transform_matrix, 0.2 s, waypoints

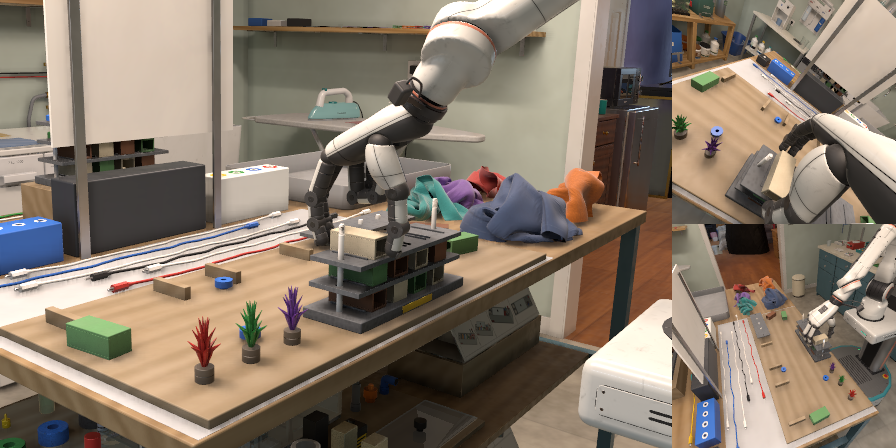R 521 136 975, -2 0 -100, 100 0 -2, 90, tips 21 10 177, 34 121 178, 9 122 178, -14 57 93, -31 55 84. Base. Camera -74 975 1233, 59 -78 -23, -79 -61 3
matrix: -0.001 1.000 -0.020 0.521 1.000 0.001 0.002 0.136 0.002 -0.020 -1.000 0.975; gripper: 0.090; thumb: 0.021 0.010 0.177; index: 0.034 0.121 0.178; middle: 0.009 0.122 0.178; ring: -0.014 0.057 0.093; little: -0.031 0.055 0.084
base: 0.000 0.000 0.000

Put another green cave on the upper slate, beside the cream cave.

matrix: -0.001 1.000 -0.019 0.521 1.000 0.001 0.002 0.138 0.002 -0.019 -1.000 0.992; gripper: 0.083; thumb: 0.022 0.016 0.177; index: 0.034 0.119 0.178; middle: 0.009 0.119 0.178; little: -0.030 0.055 0.084
base: 0.000 0.001 0.000
